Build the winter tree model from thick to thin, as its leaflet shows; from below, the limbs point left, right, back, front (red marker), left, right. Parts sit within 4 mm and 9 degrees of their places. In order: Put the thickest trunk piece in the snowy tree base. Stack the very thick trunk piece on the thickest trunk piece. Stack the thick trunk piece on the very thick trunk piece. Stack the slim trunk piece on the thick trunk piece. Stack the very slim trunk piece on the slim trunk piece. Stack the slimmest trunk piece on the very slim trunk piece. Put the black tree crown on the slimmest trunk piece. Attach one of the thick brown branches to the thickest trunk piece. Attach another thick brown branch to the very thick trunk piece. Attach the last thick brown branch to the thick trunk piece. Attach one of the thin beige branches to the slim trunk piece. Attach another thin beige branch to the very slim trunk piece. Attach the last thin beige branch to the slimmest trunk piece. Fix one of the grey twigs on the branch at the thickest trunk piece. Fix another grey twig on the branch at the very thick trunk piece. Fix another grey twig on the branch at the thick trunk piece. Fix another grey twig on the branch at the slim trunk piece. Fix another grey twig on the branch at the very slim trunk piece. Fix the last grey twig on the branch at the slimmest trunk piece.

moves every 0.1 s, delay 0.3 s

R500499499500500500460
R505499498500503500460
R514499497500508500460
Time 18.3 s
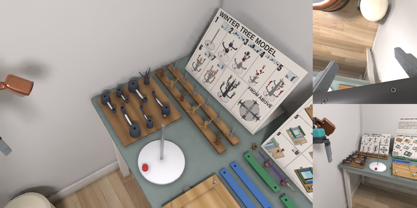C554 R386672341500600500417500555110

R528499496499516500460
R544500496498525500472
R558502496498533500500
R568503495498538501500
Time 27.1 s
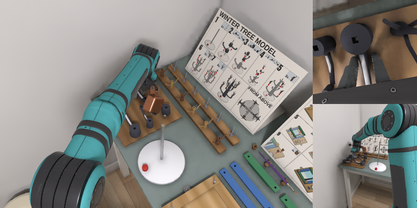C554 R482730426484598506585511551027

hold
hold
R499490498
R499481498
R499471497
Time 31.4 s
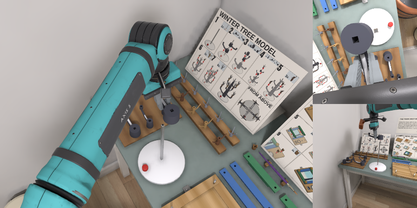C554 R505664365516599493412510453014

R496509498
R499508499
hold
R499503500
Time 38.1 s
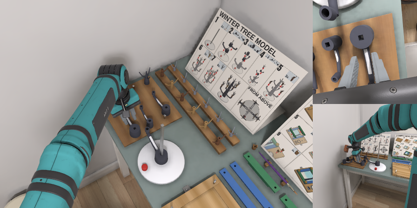C554 R476724389516598493415510449026

hold
R499499499500500500474
hold
hold
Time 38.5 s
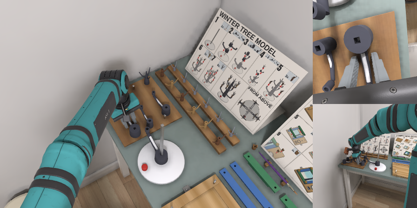C554 R476729389516598493415510449026

R500499499
hold
hold
R501490499
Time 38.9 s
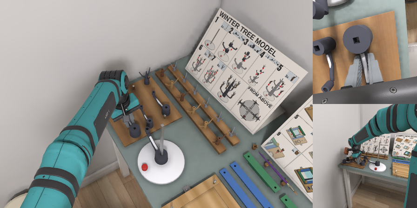C554 R475729389516599493415510449013

R501481499
R501472498500501500500
R500469496500504500500
R500468491500513500500
R499468485501523500500
R499466478501535500500
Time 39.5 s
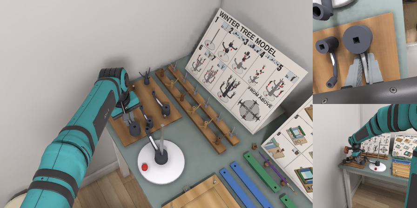C554 R476725389516599493414510449013

R499463472501543500500
R501461469501549500500
R503461468500551499500
R504460468500552499500
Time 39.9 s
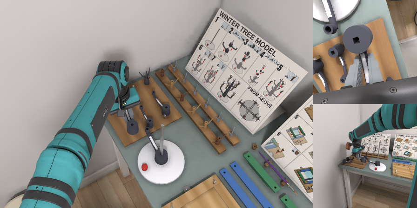C554 R476715385514599491405510469013

R504460468500552499500
R504461467500552500500
R504462466500552500500
R505463467499552500500
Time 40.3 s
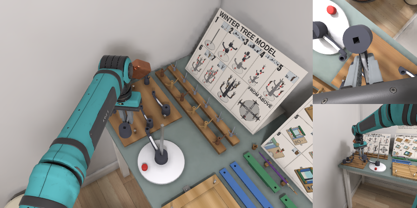C554 R476703376507599486404511525013

R507463468499552500500
R510465468499552500500
R513467468499552500500
R517470470499551500500
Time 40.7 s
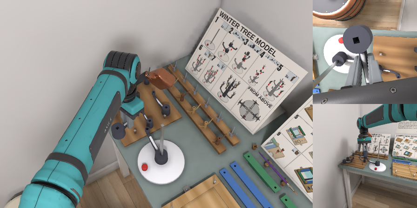C554 R478691365498599485434510574013

R520472473499549500500
R524474475500549500500
R527475476500549501500
R531475476500550501500
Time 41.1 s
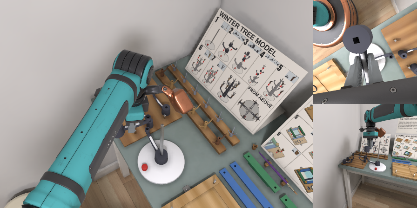C554 R482680355490599488487510599013

R533476477500551501500
R534478477500549501500
R532481478500545501500
R526485483500536500500
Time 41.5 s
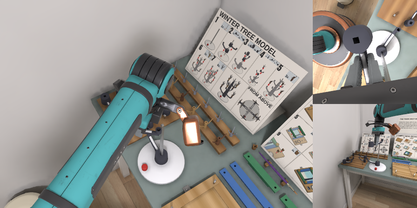C554 R490672347484599496541510591013

R518489488500526500500
R510493493
R505496496500507500500
hold
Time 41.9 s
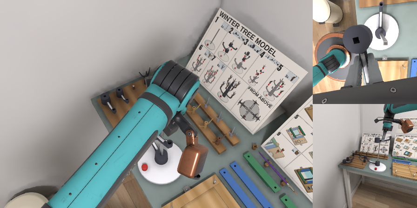C554 R500666340483598505580511558013

hold
hold
R506498503
R512499507501500499500
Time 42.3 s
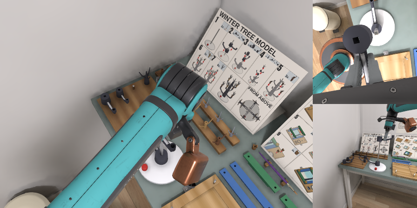C554 R503664339484598507587511547013

R517501509
R517503509501501499500
R512505506
R506506503
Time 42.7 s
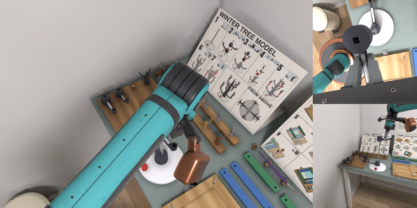C554 R505664340484598507587511547013

R502506500
R500506499
hold
hold
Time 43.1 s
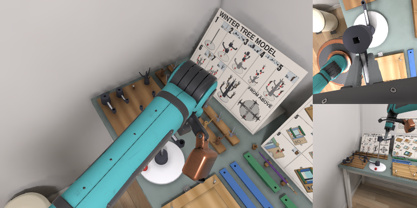C554 R509666343485599508588510547013

R499500499
hold
hold
hold
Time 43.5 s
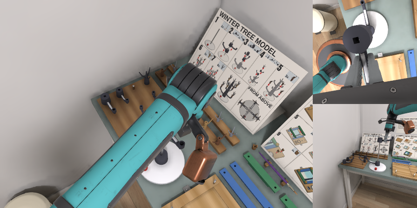C554 R509668343485599508588510547013

R499498499499500500500
R499499499
R500500499
R500502499
R500502499
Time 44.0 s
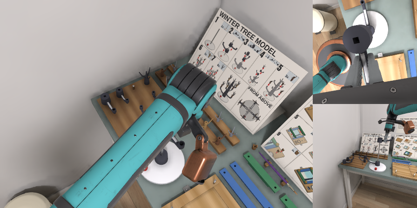C554 R509668343485599508588510547013

hold
hold
hold
R500508499
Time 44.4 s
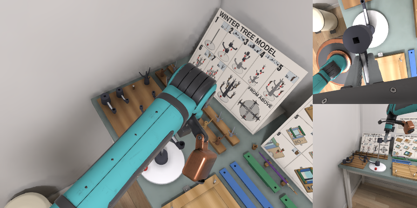C554 R509669343485599507588510547013

R500519499
R500538500
R499552500
R499564501
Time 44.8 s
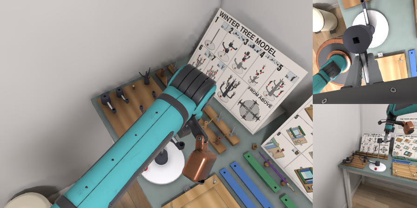C554 R509670343485599507588510547013

R498569501
R499571500
R500571499
R501563499
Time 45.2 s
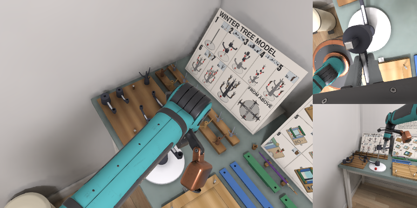C554 R509687343485599507588511547013

R501551499
R500534499
R500520499
hold
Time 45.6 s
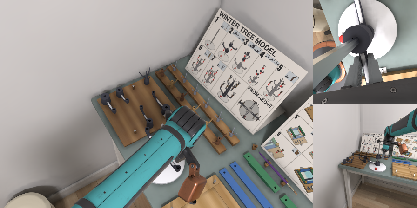C554 R509709343484599507588511547013

hold
hold
R500499499
hold
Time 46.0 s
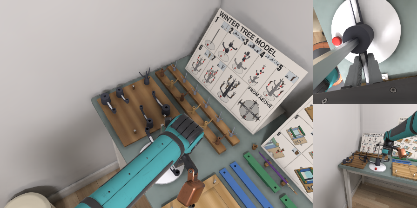C554 R509716343485599507588510547013

hold
hold
R500499499500500500514
R500499499500500500513
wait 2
R499498499
R499492499
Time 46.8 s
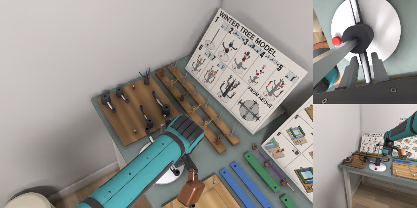C554 R510716343484599507588511547026

R499484499
R502479500500499501500
R505480502500498502500
R512483509499495506500
R518487516497491511503
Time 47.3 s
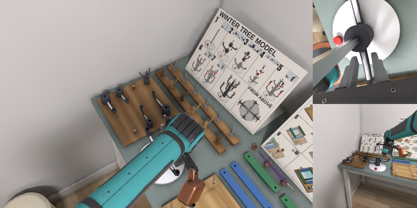C554 R510714343485599507588510547026

R519491523495488514500
R516495528494486514496
R505496535492485512500
R492496543490484510500
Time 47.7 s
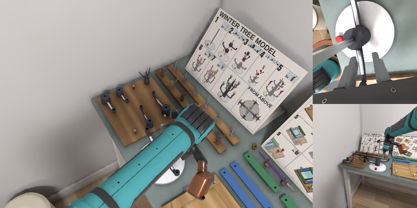C554 R513708346477597504584518552029

R478497551489485507500
R466498557489486504500
R455500559490488501500
R447502560492490499500
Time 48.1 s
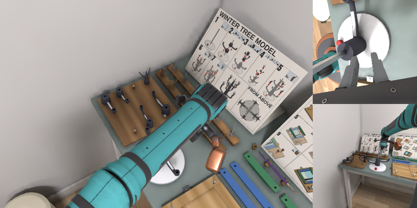C554 R515707358465593490570534563025

R442503558495494497500
R440503555498498495500
R438504550502503494500
R437505546505507493500
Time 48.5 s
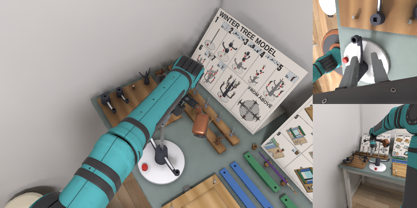C554 R502708377466591475561542567025

R434509541509511492500
R432511538511514490500
R432515533513517489500
R436517530514518489500
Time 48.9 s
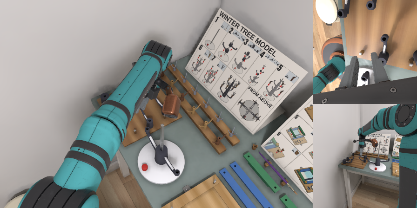C554 R482710394473593476566536566025

R449517524512516490500
R463514517510512492500
R479509510507508495500
hold
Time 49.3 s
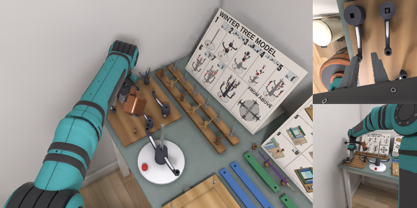C554 R461715405482598492580519556025

R497501501502502500500
hold
R500499499
hold
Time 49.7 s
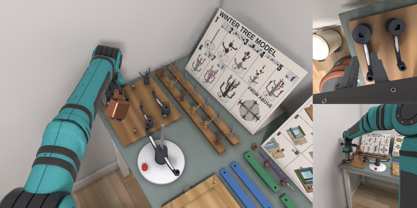C554 R454718409488599500586510550025

hold
R499504499
R499511499
R499519500
R499523500
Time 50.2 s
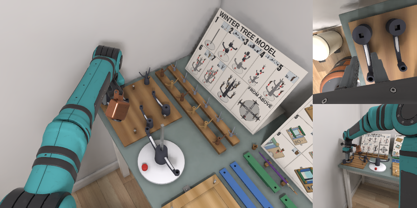C554 R454718409487599501586511550025

R499522500
R499518500
hold
R500505499
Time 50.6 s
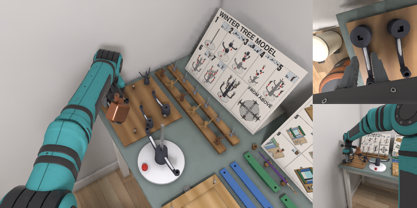C554 R454723409487599501586511550025

hold
R500499499500500500475
hold
hold
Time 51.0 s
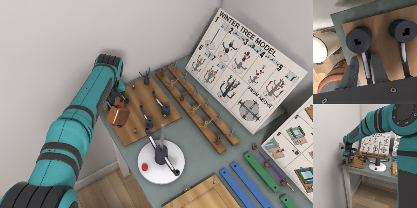C554 R454728409487599501586511550025

hold
hold
hold
R500491499
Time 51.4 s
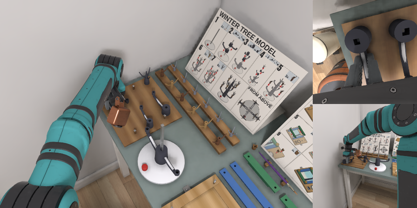C554 R454728409487599501586511550011

R500482499
R500475499500499500500
R502471497500498500500
R508468492500492501500
R517462484500485501500
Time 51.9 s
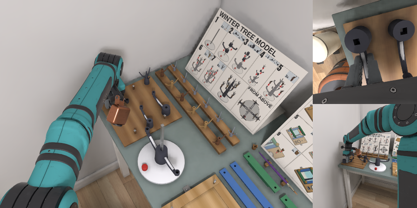C554 R454725409487599500586511550011

R530454475500476502500
R539446468500470502500
R545442463500466502500
R547443460500465502500
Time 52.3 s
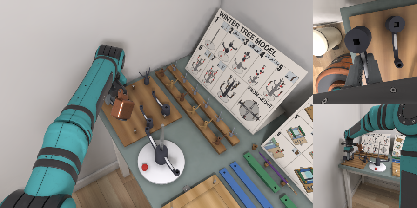C554 R457715407486599499580512559011

R547444458500465502500
R547445455500466501500
R547445453500466501500
R548446451501467500500
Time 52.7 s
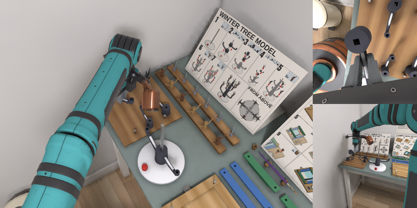C554 R471697395485599494553513584011

R550448450501466500500
R552450448501466500500
R553454447501466499500
R553460447501466498500
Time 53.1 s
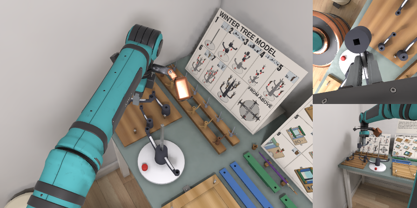C554 R487680380487599489517513598011

R551471450501467497500
R547482454501470497500
R539491463502476497500
R529496472502483497500
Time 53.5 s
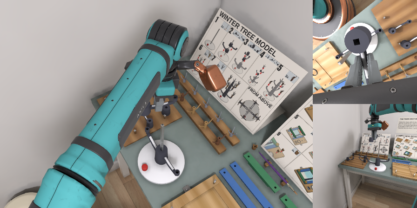C554 R504666364492599487480511597011

R517499483501490498500
hold
hold
hold
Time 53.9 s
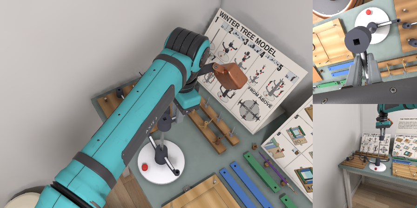C554 R516663352497599488455510589011

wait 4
R498498499
hold
hold
R495499506
R491500512
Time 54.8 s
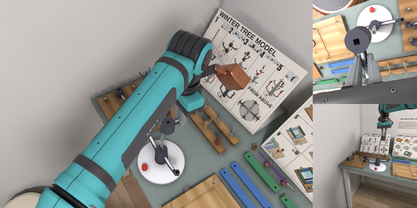C554 R517663351499599487453510588011

R489504516
R490507514
R493507508
R497507503
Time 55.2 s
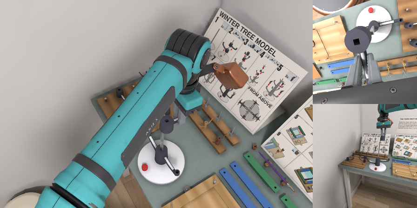C554 R516663353499599487453511588011

R499506500
R499505499
hold
hold
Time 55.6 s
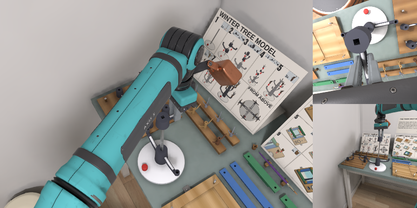C554 R514666357499599487453511588011

hold
hold
R500499499
R500499499500501500500
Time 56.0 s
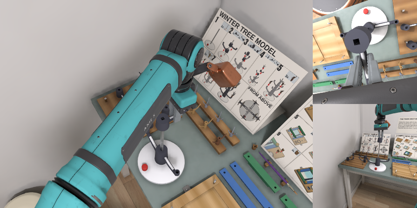C554 R514667356499599487453511588011

hold
R500501499
R500502499
R499503499
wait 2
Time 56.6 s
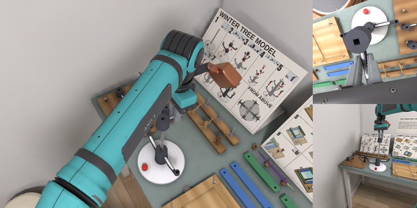C554 R514668356498599487454511588011

hold
hold
R499506500
R499515500
R499530500
